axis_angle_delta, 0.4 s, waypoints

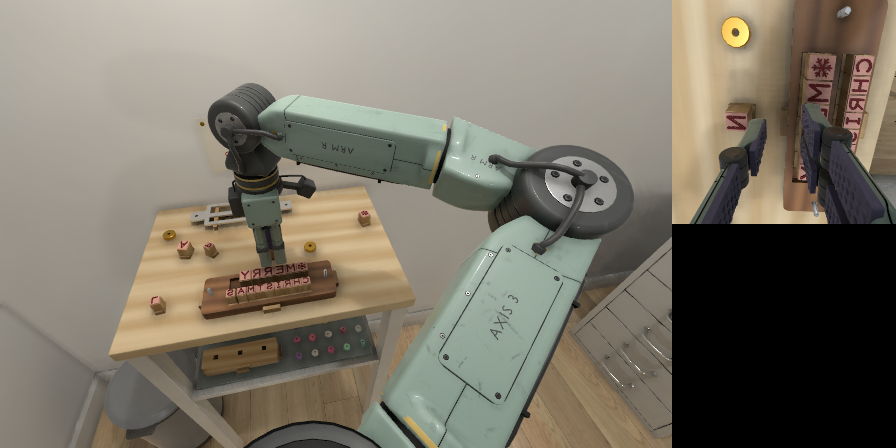R 624 28 68, 0 1 -100, -100 -5 0, 29. Base. Camera 237 -16 476, 72 -14 -68, -19 -98 0

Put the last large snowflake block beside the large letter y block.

position: 6.4 -12.1 0.0; rotation: -0.11 0.02 0.99 4.7
base: 0.0 0.0 0.0
